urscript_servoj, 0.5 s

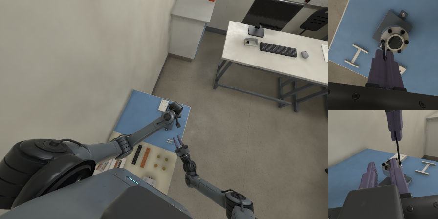R joints 21 25 -117 64 68 18 55, 308 -20 181, 61 79 0, 79 -61 0, 24. L joints 6 -2 -28 86 16 -93 44, 431 69 193, 0 0 -100, -53 85 0, 4. Torso joints 728. Base. Camera 207 25 1013, 29 16 -94, 47 -88 0
servoj([0.3686, 0.4308, -2.0501, 1.1230, 1.1892, 0.3167, 0.9647]) # right
rq_move(191) # right
servoj([0.1067, -0.0419, -0.4873, 1.4991, 0.2856, -1.6145, 0.7601]) # left
rq_move(243) # left
set_torso([0.728])
set_base([0.000, 0.000, 0.0000])

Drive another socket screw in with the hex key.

servoj([0.1564, -0.0730, -0.5678, 1.4272, 0.7892, -1.6071, 1.3974]) # left
rq_move(255) # left
set_base([0.000, 0.000, -0.0005])
